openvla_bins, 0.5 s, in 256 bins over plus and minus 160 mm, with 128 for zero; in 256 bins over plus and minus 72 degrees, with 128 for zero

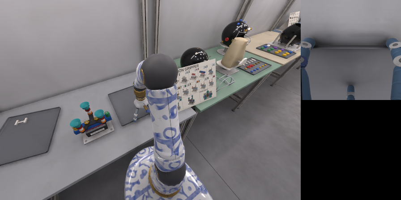R -61 85 792, -2 67 75, -100 -1 -1, 142, tips 0 -83 146, 71 41 147, -71 41 147. Base. Head -30 47. Camera 657, 0 -68 -73

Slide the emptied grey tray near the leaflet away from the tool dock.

108 102 152 128 128 128 255 128 128 128 128 128 128 128 128 128 128 128 128 128 128
